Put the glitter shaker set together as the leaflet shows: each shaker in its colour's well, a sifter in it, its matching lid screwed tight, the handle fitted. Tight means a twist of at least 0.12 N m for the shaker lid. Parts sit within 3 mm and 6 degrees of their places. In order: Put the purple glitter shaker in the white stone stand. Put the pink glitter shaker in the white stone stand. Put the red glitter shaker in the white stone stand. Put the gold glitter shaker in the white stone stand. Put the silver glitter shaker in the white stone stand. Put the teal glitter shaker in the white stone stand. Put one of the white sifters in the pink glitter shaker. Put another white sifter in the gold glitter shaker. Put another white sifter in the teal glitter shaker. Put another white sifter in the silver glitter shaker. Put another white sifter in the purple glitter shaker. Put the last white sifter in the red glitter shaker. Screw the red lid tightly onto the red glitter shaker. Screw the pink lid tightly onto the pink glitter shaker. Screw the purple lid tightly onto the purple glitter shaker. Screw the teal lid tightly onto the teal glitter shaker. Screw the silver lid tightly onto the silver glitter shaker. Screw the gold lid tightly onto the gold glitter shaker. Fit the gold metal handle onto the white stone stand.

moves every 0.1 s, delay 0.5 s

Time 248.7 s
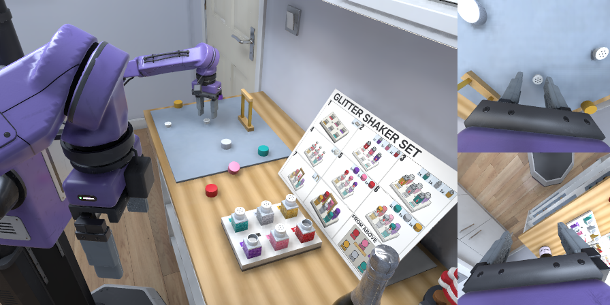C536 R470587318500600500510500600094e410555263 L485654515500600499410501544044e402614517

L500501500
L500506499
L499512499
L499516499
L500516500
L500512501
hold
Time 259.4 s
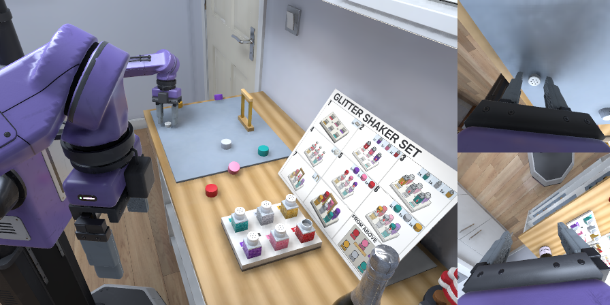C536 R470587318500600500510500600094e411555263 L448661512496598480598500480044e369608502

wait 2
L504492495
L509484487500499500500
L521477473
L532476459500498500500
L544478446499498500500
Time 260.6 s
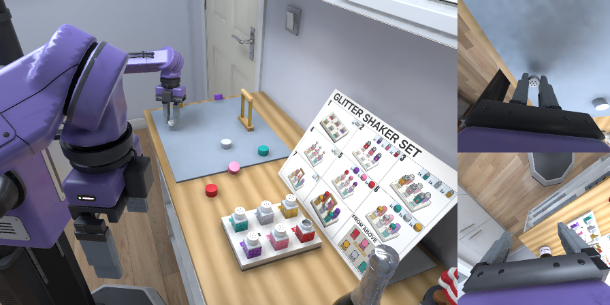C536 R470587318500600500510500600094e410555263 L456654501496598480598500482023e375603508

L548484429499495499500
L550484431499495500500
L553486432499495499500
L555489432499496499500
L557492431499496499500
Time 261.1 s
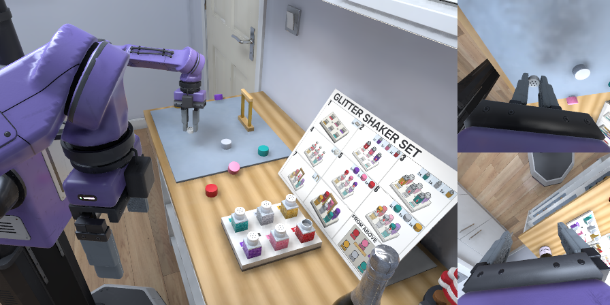C536 R470587318500600500510500600094e411555263 L476646475497598480599500487023e403596521

L557493431499495499500
L557493431500495499500e581480456
L557493432500495499500
L555494432499495499500
L554496433499495498500
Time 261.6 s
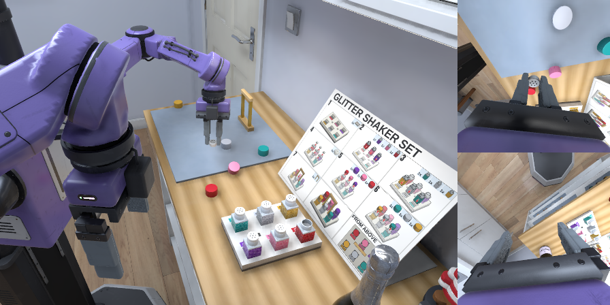C536 R470587318500600500510500600094e411555263 L497641447498598480600501492023e440586519

L553498432499496498500
L553499430499496498500e547498431
L554500428499496498500e542503425
L553502427499496499500e536507419
L551504432499496498500e528509419
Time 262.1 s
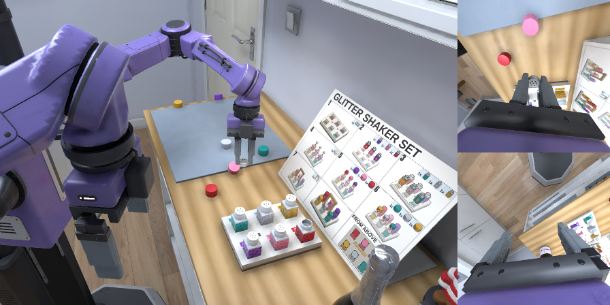C536 R470587318500600500510500600094e411555263 L518639421498598480600502499023e470578499

L545507439e519511423
L535509453500497498500e511513436
L525510468
L515508483
hold
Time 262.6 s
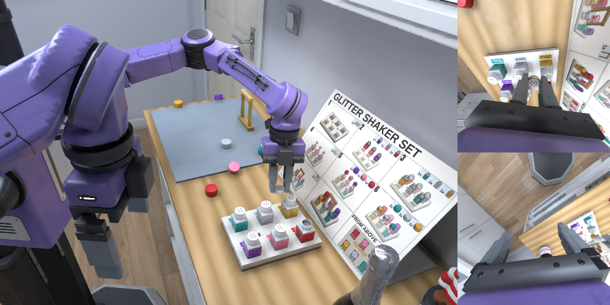C536 R470587318500600500510500600094e411555263 L539640393499598480600502504023e486579468

hold
hold
hold
hold
hold
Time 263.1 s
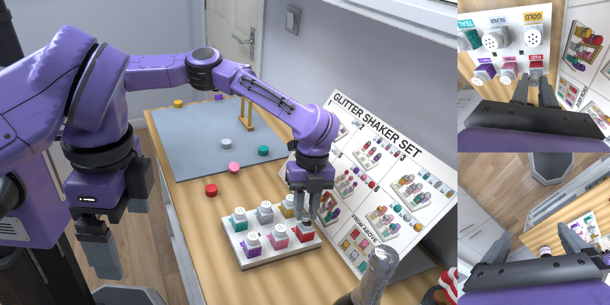C536 R470587318500600500510500600094e410555263 L548643379501598480600500506023e489583450

hold
L501500501
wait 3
L500501499
L500503499
L501504499
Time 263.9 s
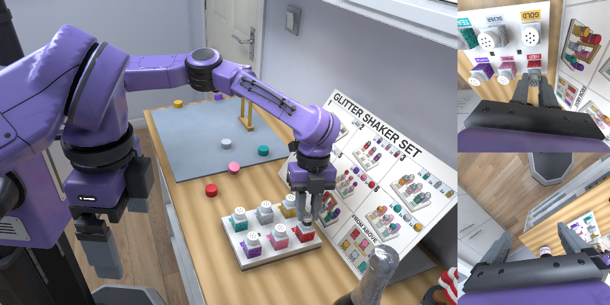C536 R470587318500600500510500600094e411555263 L549643379501598480600500506023e489583450

L501505499
L501505499
L500506500
L500506500
L500506500
hold
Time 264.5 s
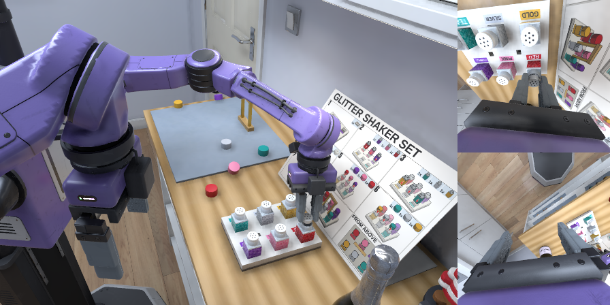C536 R470587318500600500510500600094e411555263 L549644379501598480600500506023e489584449

hold
hold
L500501500500500500515
L500501500500500500514
hold
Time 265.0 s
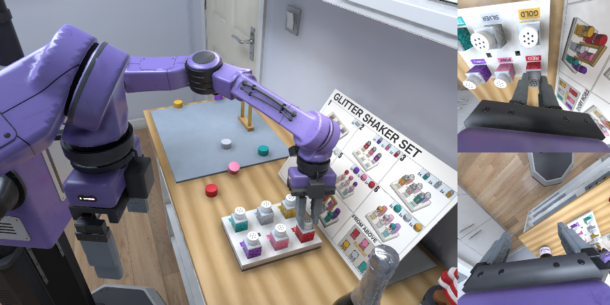C536 R470587318500600500510500600094e411555263 L549647379501598479600500506023e489585449

hold
L499498500
L498491501500499500500
L495483503501498500518
L487479511501492500500
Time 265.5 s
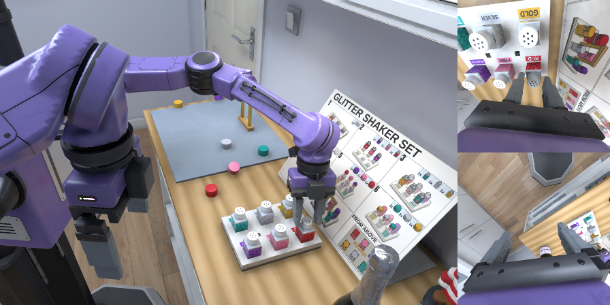C536 R470587318500600500510500600094e411555263 L549647379502598479600500506037e489585449

L475480521502485500500
L459484534504475501500e489471555
L446488543505466502500e484467559
L437496549506459504500e478467560
L433503552506455505500e475469554
L431511552506453506500e473472548
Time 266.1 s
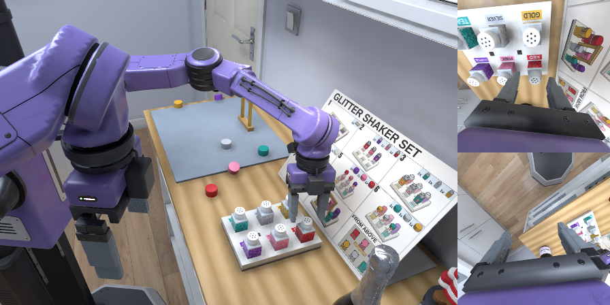C536 R471587318500600500510500600094e411555263 L547642380503598480599499511055e489580454

L431516551506453506500e472476542
L432523551505454507500e473483538
L434528550504457507500e473490537
L440530547503462507500e476497533
L448530540502468506500e479502530
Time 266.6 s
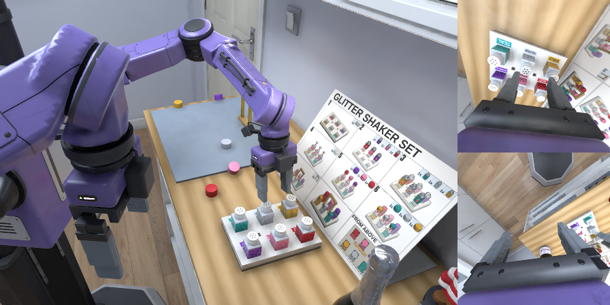C536 R470587318500600500510500600094e411555263 L526639397508599489583499556055e481567477

L460525531502477505500e484505523
L471520521501484504500
L482512512501491502500
hold
hold
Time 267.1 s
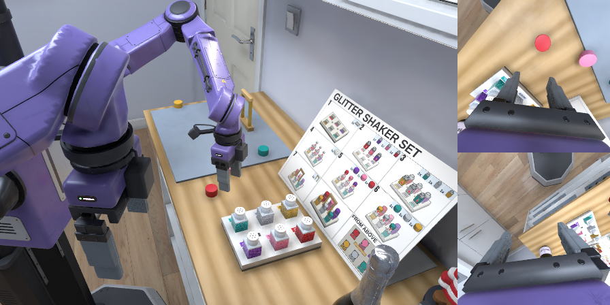C536 R470587318500600500510500600094e411555263 L501649416504600498538500593055e470563492

hold
hold
hold
hold
L500509498
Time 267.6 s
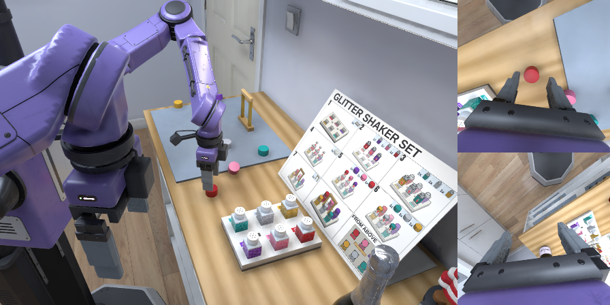C536 R470587318500600500510500600094e411555263 L492655423500600500520500598055e467565496

L500518497
L500525496
L502524496
L502517497
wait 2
L499501500500500500460
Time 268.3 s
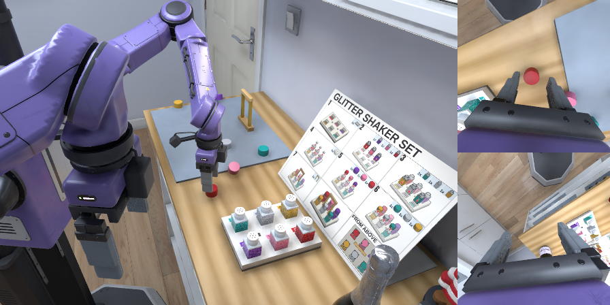C536 R470587318500600500510500600094e410555263 L491658423500600500520500598055e470566494

L499500500500500500460
L500500500500500500460
L500500500500500500490
L500500500500500500490
L500500500500500500490
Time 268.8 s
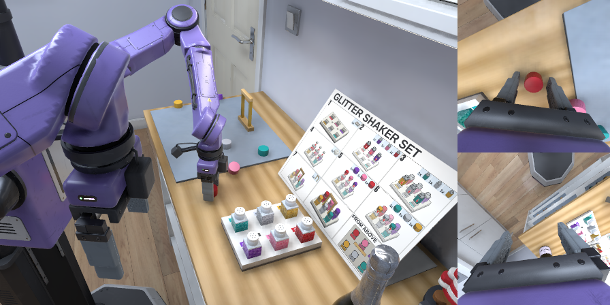C536 R470587318500600500510500600094e410555263 L492664422500600500520500598055e472567493

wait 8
L501490497500496500500e499498500
L505478494500490500500e497490499
L517464485500480500500e500481490
L529456477500470500500e504474477
L543455467500460500500e511472463
L551457461500452500500e514472453
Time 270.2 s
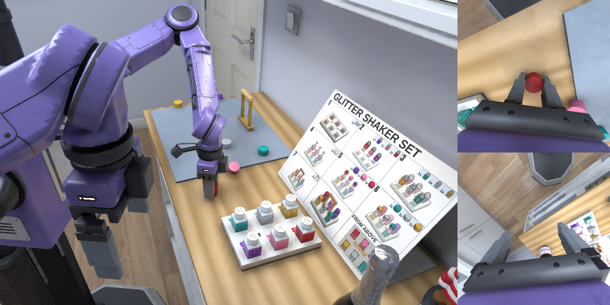C536 R470587318500600500510500600094e410555263 L492663422500600500519500598034e472567492

L557462456500446500500e516475444
L560467454500442500500e515479438
L563473451499439499500e515487432
L565478449499437499500e515496427
L567486448499437498500e515508424
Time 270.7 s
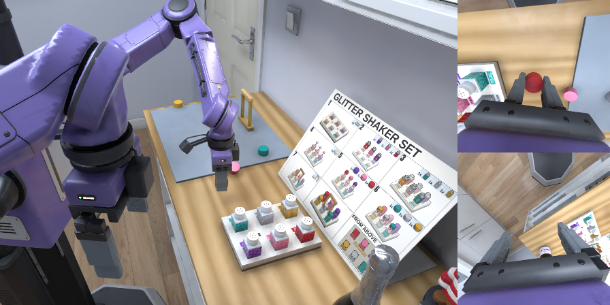C536 R470587318500600500510500600094e411555263 L504648413500600501478499598034e474558483

L567494450500439498500e515522422
L561502454500446498500e513534426
L553508460500455498500e510544433
L539512469500467498500
L527514479500478498500
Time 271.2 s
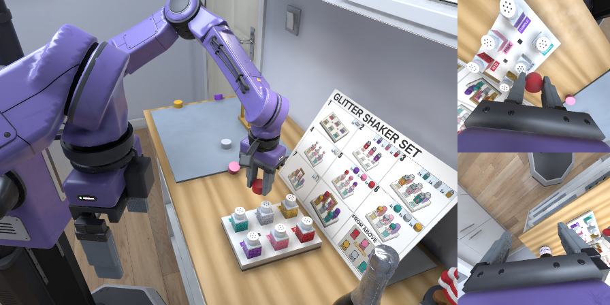C536 R470587318500600500510500600094e411555263 L529637394499600501413498549034e480553456

L515511489500488499500
L508507496
hold
hold
hold
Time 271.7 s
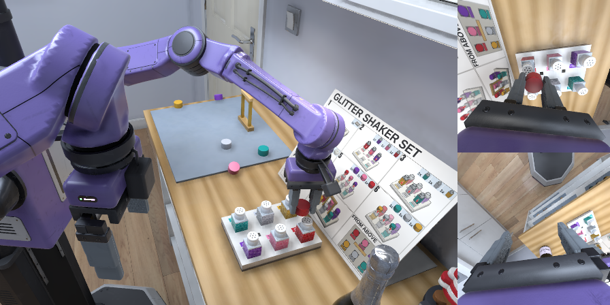C536 R471587318500600500510500600094e410555263 L548639379499600501400499492034e484569430

hold
hold
L500504501500495500500
L500507502500491500500
L500509502500488500500
L500507501500487500500
